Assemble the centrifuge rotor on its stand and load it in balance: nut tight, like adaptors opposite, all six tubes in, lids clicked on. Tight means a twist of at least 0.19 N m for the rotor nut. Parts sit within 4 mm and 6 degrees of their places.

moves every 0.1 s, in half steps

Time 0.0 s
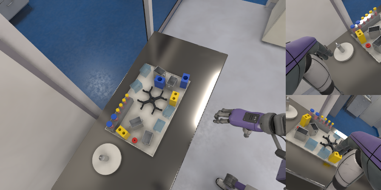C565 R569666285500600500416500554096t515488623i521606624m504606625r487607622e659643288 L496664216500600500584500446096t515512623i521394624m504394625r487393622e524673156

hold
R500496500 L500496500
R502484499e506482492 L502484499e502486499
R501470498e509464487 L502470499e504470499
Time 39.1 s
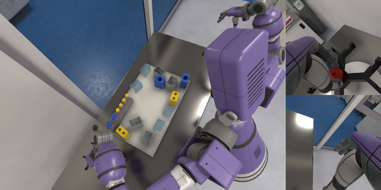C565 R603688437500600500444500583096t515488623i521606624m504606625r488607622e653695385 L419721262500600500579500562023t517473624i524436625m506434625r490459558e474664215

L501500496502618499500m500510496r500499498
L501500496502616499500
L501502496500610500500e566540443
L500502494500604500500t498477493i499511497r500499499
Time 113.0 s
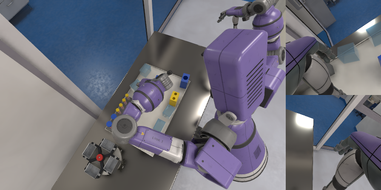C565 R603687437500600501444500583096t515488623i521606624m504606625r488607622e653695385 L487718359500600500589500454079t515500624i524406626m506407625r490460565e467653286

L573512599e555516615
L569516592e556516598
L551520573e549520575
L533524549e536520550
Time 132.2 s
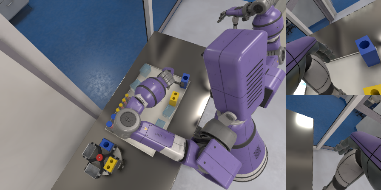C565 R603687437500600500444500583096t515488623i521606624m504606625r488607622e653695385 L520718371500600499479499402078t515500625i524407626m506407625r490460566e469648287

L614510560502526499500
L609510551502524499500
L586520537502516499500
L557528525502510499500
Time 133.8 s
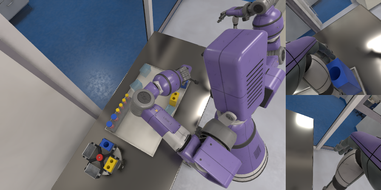C565 R603687437500600500444500583096t515488623i521606624m504606625r488607622e653695385 L544734381500600500463500407078t515500625i524407626m506407625r490460566e482659311

hold
Lt500499500i500501500m500503500
Lt500497500i500504500m500505500
Lm500505500
Lt500497500i500504500m500505500
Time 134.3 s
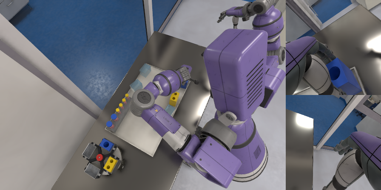C565 R603687437500600500444500583096t515488623i521606624m504606625r488607622e653695385 L544734381500600500463500407071t515497625i524410626m506411625r490460566e482659311

Lt500497500i500504500m500505500
Lt500497500i500504500m500505500
Lt500497500i500504500m500505500
Lt500497500i500504500m500499500
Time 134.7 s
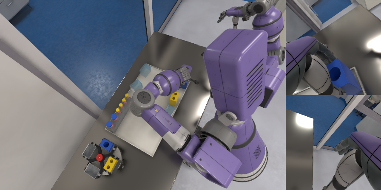C565 R603687437500600500444500583096t515488623i521606624m504606625r488607622e653695385 L544734381500600500463500407062t515494625i524415626m506417625r490460566e482659311

Lt500497500i500504500m500498500
Lt500497500i500504500m500498500
Lt500501500i500505500
Lt501491499m500505499r500500499
Lt501479498i499509499m500511498r500500497
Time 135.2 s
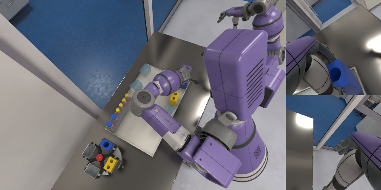C565 R603687437500600500444500583096t515488623i521606624m504606625r488607622e653695385 L544734381500600500463500407060t515493625i524419626m506416625r490460566e482659311

Lt502469495i499513498m500514497
Lt502472496r500500497
Lt502470495i499517497m499515497r500500497
Lr500500497
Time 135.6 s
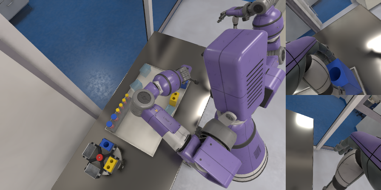C565 R603687437500600500444500583096t515488623i521606624m504606625r488607622e653695385 L544734381500600500463500407056t515491624i524419625m506419625r490460561e482659311

Lr500500497
hold
L500494500t503469494i498516498r500499497
L494470495500498500500
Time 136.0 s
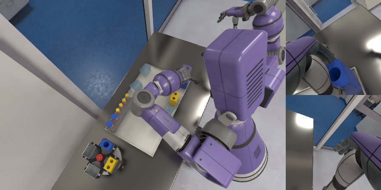C565 R603688437500600500444500583096t515488623i521606624m504606625r488607622e653695385 L544733381500600500463500407056t515491624i524419625m506419625r490459558e482659311

L488440489
L469414474500494500500t502469495m500514497r500499499e479440456
L448402459500490500500e470432434
L432404447500486500500e464432415
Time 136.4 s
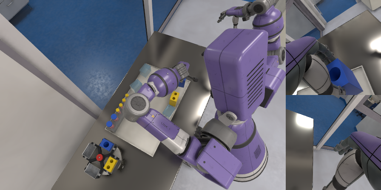C565 R603687437500600500444500583096t515488623i521606624m504606625r488607622e653695385 L536715375500600501469500405056t515490624i523419625m506419625r490458556e478648302

Re500500500 L424416439499484498500r499499499e462446401
L415438431499482498500e461466391
L409464425498478501500e465484389
L401480421498474501500e469496382
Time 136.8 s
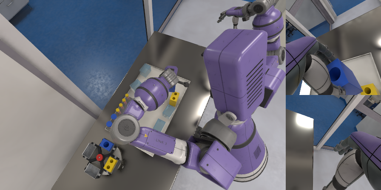C565 R603687437500600500444500583096t515488623i521606624m504606625r488607622e653695385 L517703360500600501483501401056t515490624i523419625m506419625r489457556e469640280

L396482418498472501500e474502372
L395486412498470501500e485512371
L401486413498470501500e496516376
L403488414498468501500e503526378
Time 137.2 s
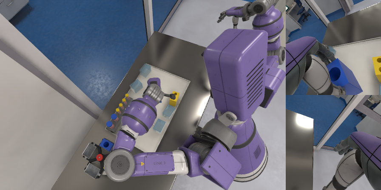C565 R603688437500600500444500583096t515488623i521606624m504606625r488607622e653695385 L495700341500600501505501400056t515490624i523419625m506419625r489457556e466642252

L405488413498468501500t501469495e513530381
L409488412498468501500e521534387
L411488410498466501500e527540396
L410488408498466501500e534542404
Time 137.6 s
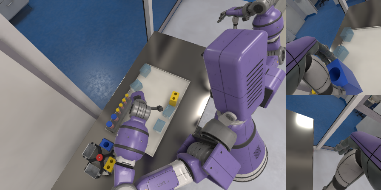C565 R603687437500600500444500583096t515488623i521606624m504606625r488607622e653695385 L476697322500600501529501404056t515490625i523419625m506419625r489457556e470650227

L405484405498466501500e539546407
L409486406498466501500e540546423
L411488403498466501500
L411488403498466501500
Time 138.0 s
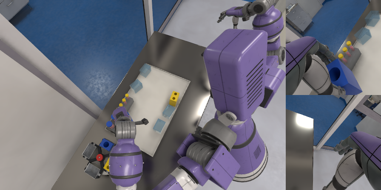C565 R603687437500600500444500583096t515488623i521606624m504606625r488607622e653695385 L457695302500600501552500414056t515491625i523419625m506419625r489457556e478660210

L410486401498466501500
L413488403498468501500
L415492404498468501500
L416494400498470501500
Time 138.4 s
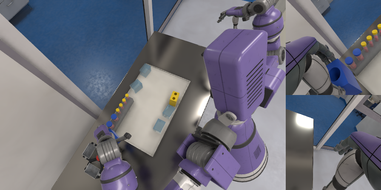C565 R603687437500600500444500583096t515488623i521606624m504606625r488607622e653695385 L439692282500600501570500429056t514491625i523419625m506419625r489457556e485669201

L418496399498472501500
L417496397498472501500
L420498399498474501500
L420508401498476501500
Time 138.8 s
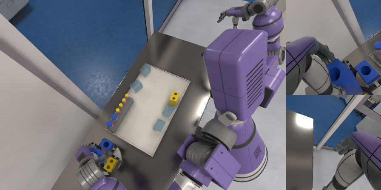C565 R603687437500600500444500583096t515488623i521606624m504606625r488607622e653695385 L421692260501600500583500444056t514491625i523419625m506419625r489457556e489672198

L423518404498480501500
L442528425499486502500
L465530452499490502500e508512498
L482522476
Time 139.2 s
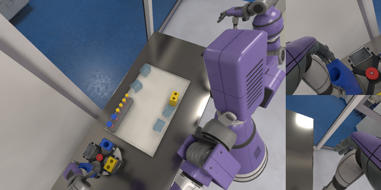C565 R603687437500600500444500583096t515488623i521606624m504606625r488607622e653695385 L410698246501600500588500452056t514491625i523419625m506419625r489457556e491673197

hold
L500500500
hold
L500500500
L501504502
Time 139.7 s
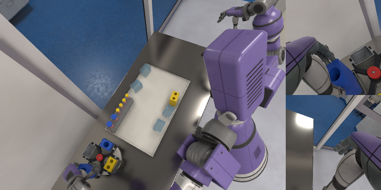C565 R603687437500600500444500583096t515488623i521606624m504606625r488607622e653695385 L410698246500600500588500452056t514491625i523419625m506419625r489457556e491673197

L502510501
L502518499
L500526500
L500542500
